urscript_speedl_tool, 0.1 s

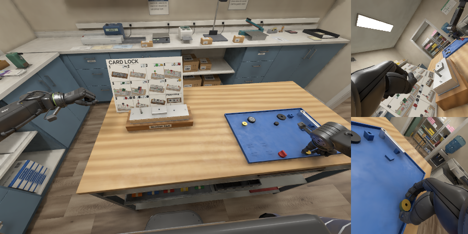R 616 527 261, 0 100 0, 99 0 17, 34, tips 13 16 104, 20 63 105, 6 63 105, -8 33 56, -17 32 50. L -365 381 436, 59 73 34, -67 68 -30, 0, tips 29 -54 85, 17 -35 54, 4 -34 54, -8 -32 49, -19 -32 46. Base. Head -5 48. Camera 551, 0 74 67, 100 0 0

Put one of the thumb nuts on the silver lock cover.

speedl(in_tool([0.000, 0.000, 0.000, 0.00, 0.00, 0.00]), a=5) # right
rq_move(145) # right
set_thumb([0.000, 0.000, 0.000]) # right
set_index([0.000, 0.000, 0.000]) # right
set_middle([0.000, 0.000, 0.000]) # right
set_ring([0.000, 0.000, 0.000]) # right
set_little([0.000, 0.000, 0.000]) # right
speedl(in_tool([0.000, 0.000, 0.000, 0.00, 0.00, 0.00]), a=5) # left
rq_move(255) # left
set_thumb([0.000, 0.000, 0.000]) # left
set_index([0.000, 0.000, 0.000]) # left
set_middle([0.000, 0.000, 0.000]) # left
set_ring([0.000, 0.000, 0.000]) # left
set_little([0.000, 0.000, 0.000]) # left
set_base([0.000, 0.000, 0.00])
set_head([0.00, 0.00])
